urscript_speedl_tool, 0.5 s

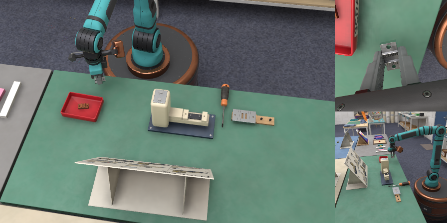R -307 1227 980, -1 100 0, -20 0 98, 22. Camera 1295, -2 83 55, 100 2 0

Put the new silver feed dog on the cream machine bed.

speedl(in_tool([-0.171, -0.056, -0.063, 0.01, 0.00, 0.31]), a=5)
rq_move(219)
